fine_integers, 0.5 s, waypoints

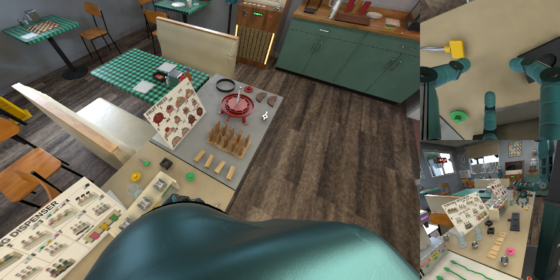R 257 -37 82, 0 0 -100, 25 97 0, 65, tips 0 -41 153, 35 20 153, -35 20 152. Base. Head -25 55. Camera 95 -31 923, 52 -24 -82, -42 -91 0
25728,-3674,8239,-3993,-31106,-66,6463,0,-4073,15266,3513,2028,15269,-3511,2027,15246,0,0,0,-4376,9589

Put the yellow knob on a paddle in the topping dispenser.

25486,-10308,4651,-12110,-28944,35,6486,0,-4046,15266,3519,2074,15270,-3480,2023,15245,-2,0,1,-4378,9590
